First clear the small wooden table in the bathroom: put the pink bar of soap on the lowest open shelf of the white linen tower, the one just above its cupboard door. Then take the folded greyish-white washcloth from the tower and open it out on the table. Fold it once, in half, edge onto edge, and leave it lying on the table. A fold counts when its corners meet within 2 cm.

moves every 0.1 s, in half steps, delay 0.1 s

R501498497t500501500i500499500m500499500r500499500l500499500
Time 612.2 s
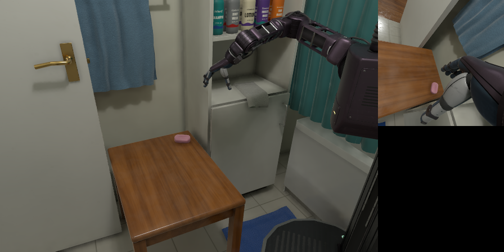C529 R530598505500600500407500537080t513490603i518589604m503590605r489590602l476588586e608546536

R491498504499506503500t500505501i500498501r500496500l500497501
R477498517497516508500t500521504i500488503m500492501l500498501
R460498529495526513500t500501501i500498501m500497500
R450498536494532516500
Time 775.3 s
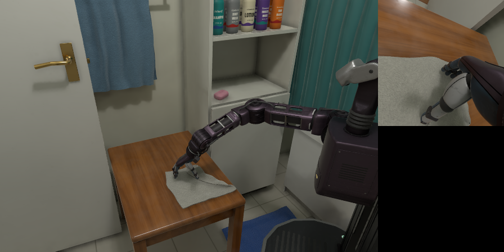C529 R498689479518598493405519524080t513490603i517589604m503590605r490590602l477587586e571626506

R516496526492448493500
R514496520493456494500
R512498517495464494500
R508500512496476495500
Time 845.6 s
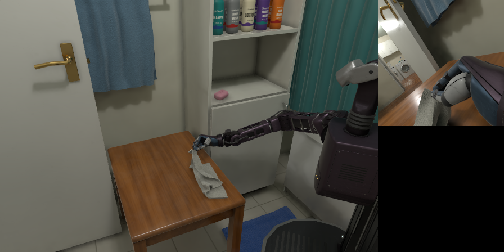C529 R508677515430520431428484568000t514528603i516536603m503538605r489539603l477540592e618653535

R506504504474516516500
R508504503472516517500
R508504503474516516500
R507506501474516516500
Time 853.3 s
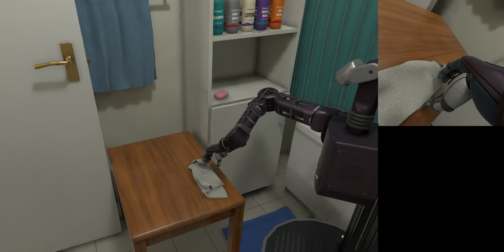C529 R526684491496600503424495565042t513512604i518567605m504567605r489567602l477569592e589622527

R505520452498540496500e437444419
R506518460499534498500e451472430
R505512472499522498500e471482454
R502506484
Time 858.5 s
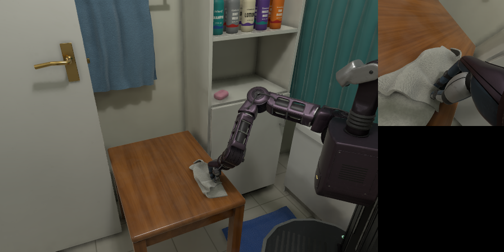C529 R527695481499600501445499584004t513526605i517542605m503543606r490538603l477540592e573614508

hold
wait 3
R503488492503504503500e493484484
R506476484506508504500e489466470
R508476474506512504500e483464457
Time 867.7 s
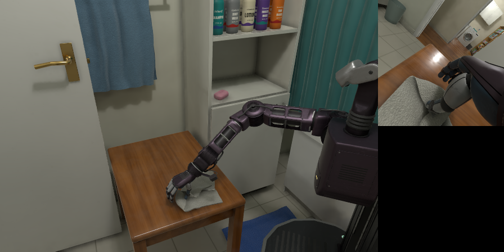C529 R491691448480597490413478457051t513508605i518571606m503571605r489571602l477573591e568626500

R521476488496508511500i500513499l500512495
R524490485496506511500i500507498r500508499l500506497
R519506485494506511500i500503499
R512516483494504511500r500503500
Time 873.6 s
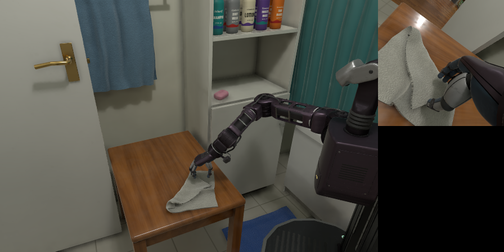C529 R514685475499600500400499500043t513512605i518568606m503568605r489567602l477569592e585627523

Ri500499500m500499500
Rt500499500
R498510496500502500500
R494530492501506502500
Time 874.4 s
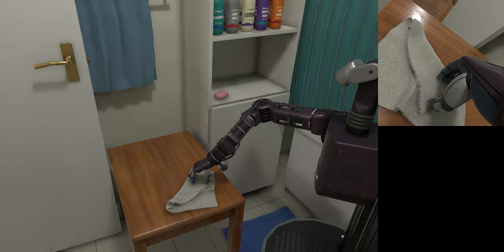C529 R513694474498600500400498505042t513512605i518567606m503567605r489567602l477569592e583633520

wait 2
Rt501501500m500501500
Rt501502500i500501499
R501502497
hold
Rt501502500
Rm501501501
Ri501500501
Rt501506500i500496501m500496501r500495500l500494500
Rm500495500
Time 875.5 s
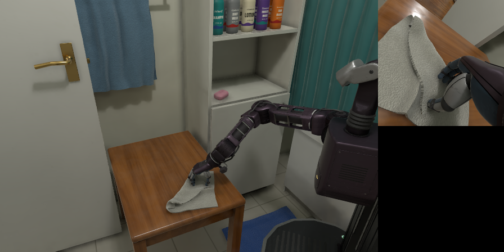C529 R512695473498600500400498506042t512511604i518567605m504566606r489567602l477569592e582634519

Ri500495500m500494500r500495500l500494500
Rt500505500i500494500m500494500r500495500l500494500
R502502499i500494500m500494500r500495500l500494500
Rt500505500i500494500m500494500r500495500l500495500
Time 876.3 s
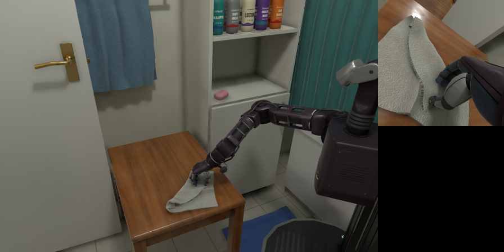C529 R512695473498600500400498506025t512517604i518555605m503556606r489554602l476554592e582634519

Rt500506500i500495500m500494499r500494500l500495500
R500502500t500508499i500493499m500494499r500494500l500495500
Rt500509499i500493499m500494499r500494500l500495500
Ri500494500m500495500r500494500l500495500
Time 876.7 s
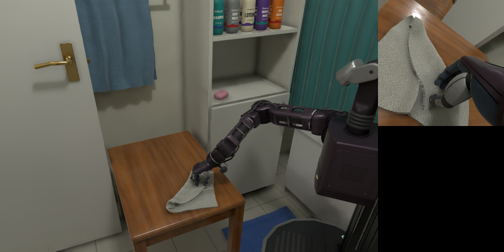C529 R512695473498600500400498506016t512520605i518549606m503550605r489547603l477548592e582634519

R502502499t500507500i500495500m500495500r500494500l500495500
Rt500507500i500494499m500494500r500495499l500495500
Rt500508499i500493498m500493499
Rt500510499m500493499
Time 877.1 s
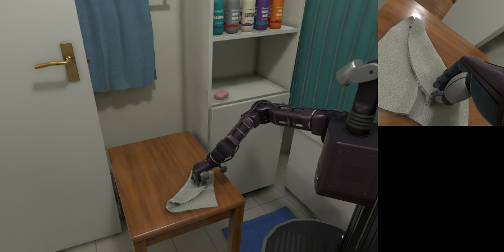C529 R512695473498600500400498506007t513525605i518543606m503546606r489539602l476542592e582634519

R502502499500500500500t500506499i500499500m501497499
Rt500511497i499497499m501495498
Rt501516495i499494498m501493497
Rt501518494i499493497m501492496
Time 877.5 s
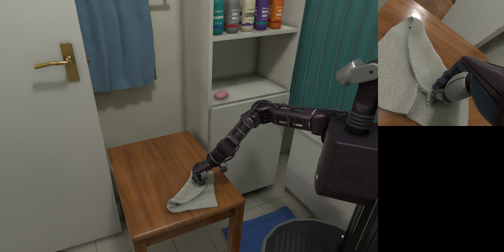C529 R512695473498600500400498506000t513529605i518539605m503545607r489538602l477540592e582634519

hold
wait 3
R499492498
R497484499
R494480501
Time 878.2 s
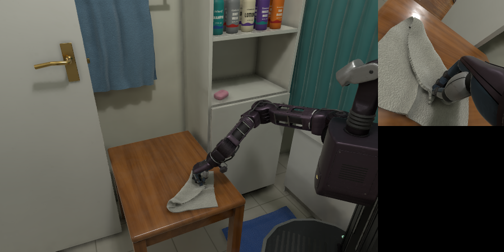C529 R512694473498600500400498506000t514532605i518538604m504544607r489538602l477540592e582633519

R492476501501502502500m500493497
R486470502
R479466503500500504500
R476466504500500504500
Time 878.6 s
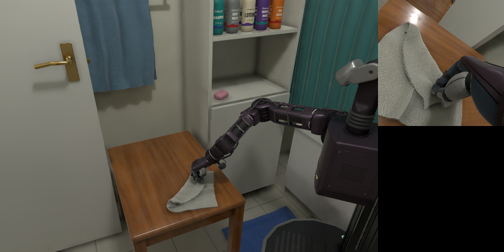C529 R510690474497600500400497507000t513532605i518539604m503543607r489538602l477540592e582631519

R476470504500500504500
R484480503
R494492501501500502500
hold
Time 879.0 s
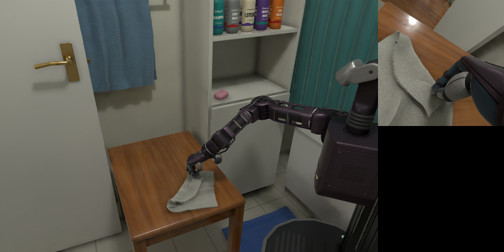C529 R506684475495600500400495507000t513532605i518539604m503543607r489538602l477540592e581628519

hold
hold
R501498497
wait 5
R480488505502500504500
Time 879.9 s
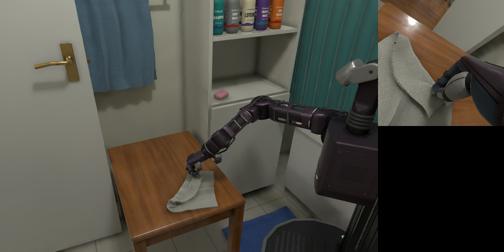C529 R506684475495600500400495507000t513532605i518539604m503543607r489538602l477540592e581628519

R457478513501502508500
R443474515500502511500
R441478516501502513500
R441490516501502513500
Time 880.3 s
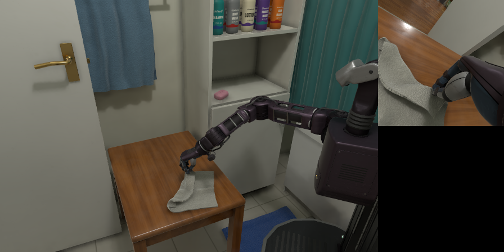C529 R497680477490599501401490508000t513532605i518539604m503543607r489538602l477540592e579627517

R439502516501502513500
R441512516501502513500
R445520514501504513500
R450526511503504512500
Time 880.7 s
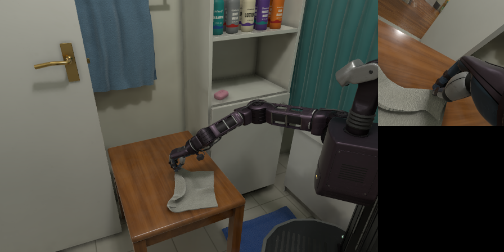C529 R485681481482598501402482509000t513532605i518539604m503543607r489538602l477540592e575629511

R454530510502502510500
R458532508502502510500
R464530508501502508500
R477520504
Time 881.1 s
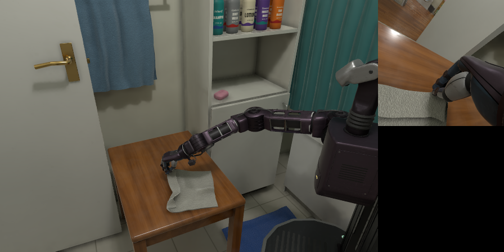C529 R476687483476597503404476511000t513532605i518539604m503544607r489538602l477540592e571634504

R492508501
hold
hold
hold
R493500510500502504500
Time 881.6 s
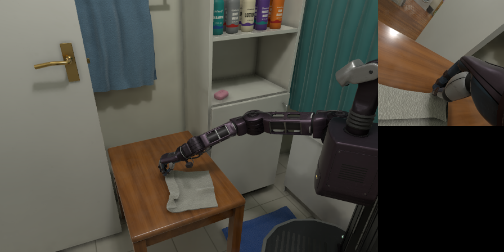C529 R474689484475597503404474511000t513533605i518539604m503544607r489538602l477540592e570637501

R488502521
R484502527501502506500
R484502527501502506500
R483502525501502506500
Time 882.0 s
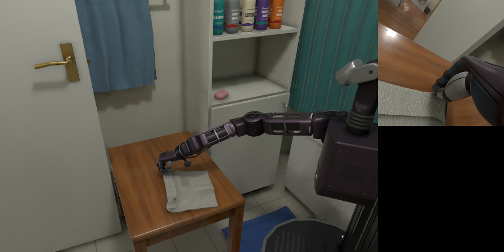C529 R471690489471596504405471512000t513533605i518539604m503544607r489538602l477540592e569638499

R485502524501502506500
R491500515
R496500506
hold
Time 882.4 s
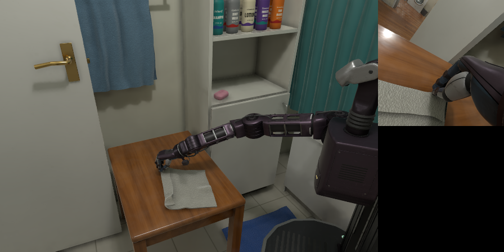C529 R469690492469595504406469513000t513533605i518539604m503544607r489538602l477540592e569639497

hold
R502498499
hold
hold
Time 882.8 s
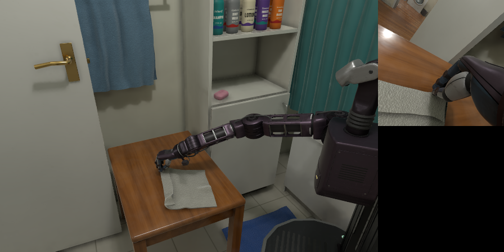C529 R469690492469595504406469513000t513533605i518539604m503544607r489538602l477540592e569639497

hold
R501498488502500499500t501511496i499496498m500495497r500502501l500502500
R501496482t500501498i500506501m500504498r499510502l498507501
R500492480t500489500i501516502m500513499r500516501l499519501
R498490486t500485500i501518501m501515499r500517500l500520500
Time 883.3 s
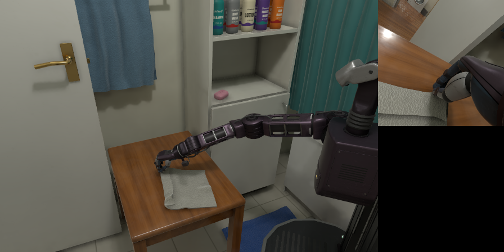C529 R469690490469595505406469513000t512533604i517543605m503546606r488544603l475545592e568639497

R498488490i500515500m500513500r501511499l502514499
R496484491499500498500m500506499r501508499l501506499
R499472492l501502499
R502458490500498496500
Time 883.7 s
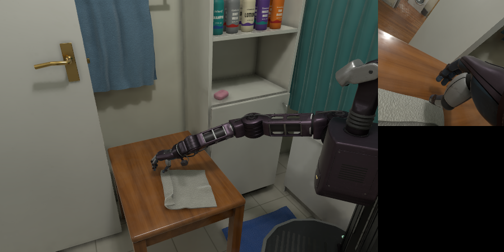C529 R468687488470595504406470513029t512519604i518560606m503560605r490559602l476562592e568638496

R505450491500498496500
R504452489500498496500
R501468493
hold
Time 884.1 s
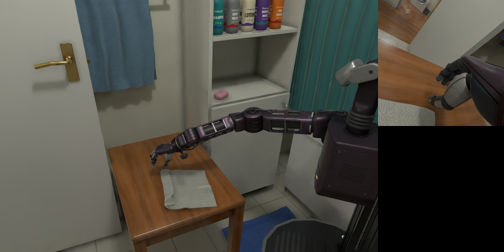C529 R468678487472596504405472512030t513518604i518560606m503561605r490561602l477562591e568632498

hold
hold
R529502482498514495500t500488500i500512499m500512500r500512500l500512500
R560504467493532490500t500477501i500524500m500523501r500524500l500519498
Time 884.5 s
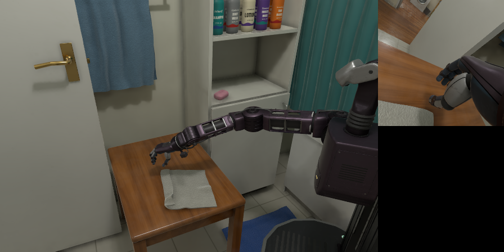C529 R469678486473596504405473513031t513518604i518561606m503561605r490561602l477563591e568631498

R585504455492546488500t500475499i500523499m500523501r500523501l500520495
R596506450492554488500t500483498m500517500r500517499l500512495
R601506446492556488500i500507498m500509499r500508499l500507496e497484499
R601508448492556486500i500504499e488468483
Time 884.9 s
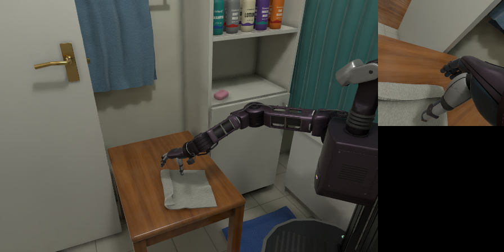C529 R488679476483598506414482547080t512491604i518587604m503588606r490589602l477584588e570628503

R596516450491554484500e483454472
R589526458493550485500
R580534464493546485500e480432445
R573536472494544487500e483438444
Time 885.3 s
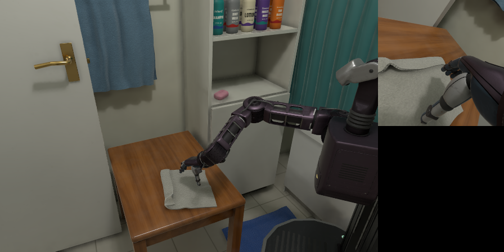C529 R504683468492600504431491572080t512490603i518589604m503590605r490590602l477585587e568621499

R563532478495538489500e486460449
R549526482496530491500e490480463
R530516489498518495500e494490476
hold
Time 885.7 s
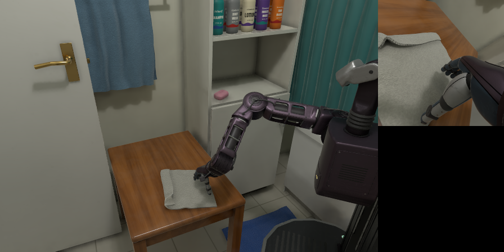C529 R515690464498600502449498586080t512490603i518589604m503590605r490590602l477585587e565612490

R504500498
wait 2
R500506500
R500520500502500499500
R500530500
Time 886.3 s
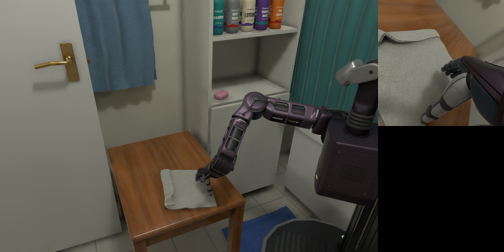C529 R516690464499600502451498587080t512490603i518589604m503590605r490590602l477585587e564612489

R499532498
R499524498
R501514497500502500500
R502506499
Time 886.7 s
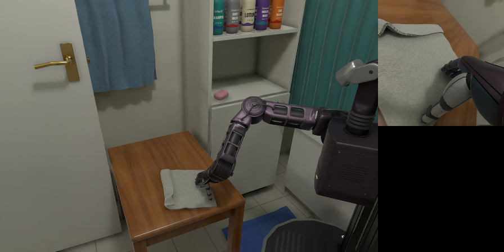C529 R516696464500600502451498587080t512490603i518589604m503590605r490590602l477585587e564616487

R502504499t501500500
hold
R502502499
Rt502500500
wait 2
Rm500499500
Rt502501500
R504502500500498500500
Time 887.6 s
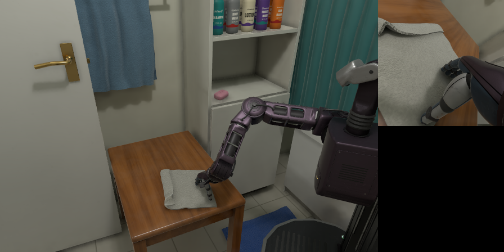C529 R516696464500600502451498587080t512489603i518589604m503590605r490590602l477586587e564616487

R511502504500494500500
R515502509500492500500
R516502510500492500500t499501500
R514502511500492500500t498502500
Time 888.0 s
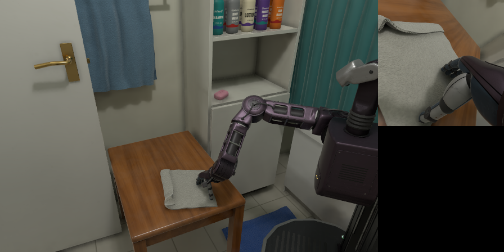C529 R518696465499600502447498585080t516489603i518589604m504590605r490590602l477586587e564615490

R515502509500492500500t497503501
R516502510500492500500t497503501
R516502510502492499500t497503501
R516502510502492499500t497504500m499500501
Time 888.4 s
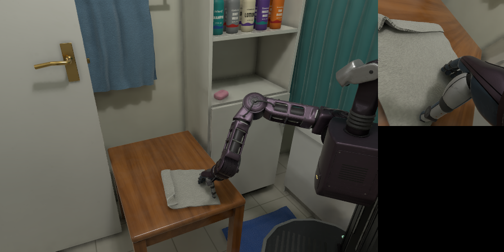C529 R520696467499600502443498582080t515491603i518589604m504590605r490590602l477587586e565614492

R516504510500492500500t497504500
R517502512500492500500t497503500m499499501
R516502510500492500500t497501500
R518502510502492499500
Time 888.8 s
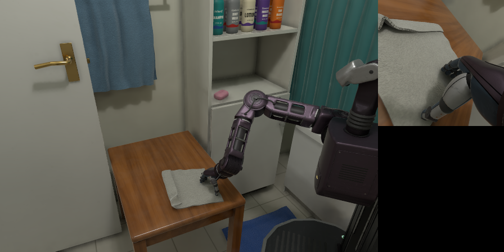C529 R523696469499600502439498579080t514494603i518589604m504590606r490590602l477587586e567613495

R518504510502492499500t497500500
R518504510500492500500
R516502510500492500500m498498500
R516502510500492500500
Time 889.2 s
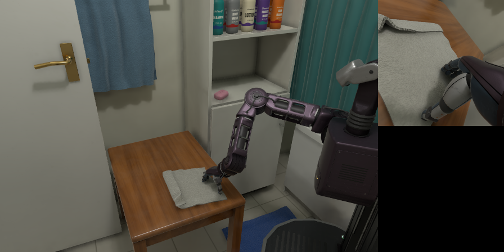C529 R525696471498600502435497576080t513493603i518589604m504590606r490590602l477587586e568612498

R516502510500492500500t498501500
R516502510500492500500
R516504510502492499500m500499500
R516502510502492499500
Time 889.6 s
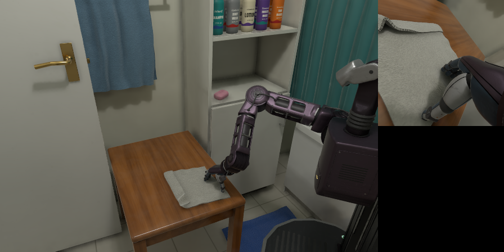C529 R528696473498600501431497572080t513494603i518589604m503589605r490590602l477587586e570610502

R516502510499494498500
R512502508500496500500
hold
hold
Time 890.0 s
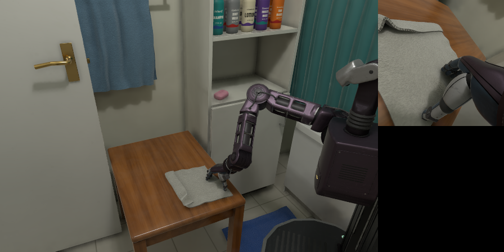C529 R530696474498600501428498569080t513494603i518589604m503590605r490590602l477587586e571610504

hold
Rt499500500m500499500
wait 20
Rm500499501
hold
hold
Rt499500500
Rm499498500
hold
hold
hold
hold
hold
Rm500499500
hold
hold
hold
hold
hold
hold
hold
hold
hold
hold
R502492499
R502482499
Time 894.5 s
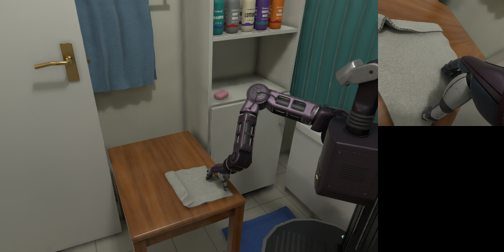C529 R530696475498600502428498569080t513494603i518589604m503590605r490590602l477587586e571610504

R502476499
R502476499t500497500m500501500
R502484499t500496500
hold
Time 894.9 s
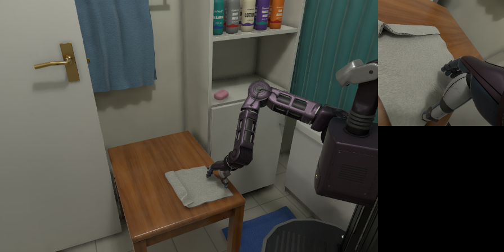C529 R531692475498600502428497569080t512492603i518589604m503589605r490590602l477587586e572607505

hold
hold
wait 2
R487490499500486500500t500516501i500483501m500488500r500488500l500490505
R473482499501472502500
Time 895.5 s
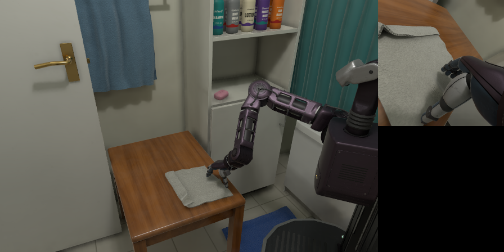C529 R531691475498600502427498569080t512490603i518588604m503589605r490589602l477587586e573606505

R462474499502462504500t500513501i500486501m500489500r500488500l500490504
R457472497501458506500t500511500i500487500m500488500r500488500l500489502e518492525
R455474498501456506500t500513500i500488500m500488500r500488500l500487501e520512535
R457480497501456506500t500511500i500488500m500488500r500488500l500489500e523524542
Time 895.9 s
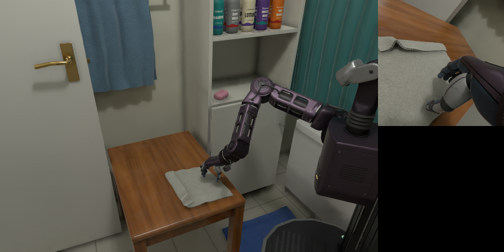C529 R523687474495600501412495548047t512509605i518566606m503572606r490572602l477571592e575604508

R458492499500458504500t500510500i500489500m500488500r500488500l500490500e516524530
R456502500500460504500t500510500i500495500m500488500r500488500l500490500
R455508498501462506500t500504500m500495500r500493500l500494500
R455510498501462506500t501505499i500495499m500498499r500495500l500496500e501522508
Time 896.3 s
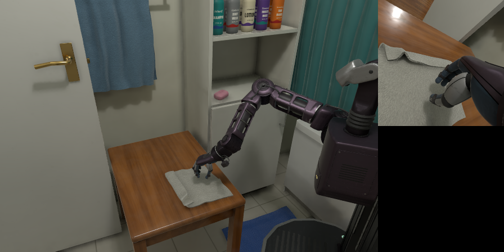C529 R514685475492600500403492521021t512522605i518555605m503557606r490557602l477557592e578608514

R457512497500462504500t500503500i500497500m500496500e499532507
R457512497500460504500t501503499i500498500m500498500e498532505
R457512497500460504500t500501500m500497500e493532499
R457512497500462504500e490524492
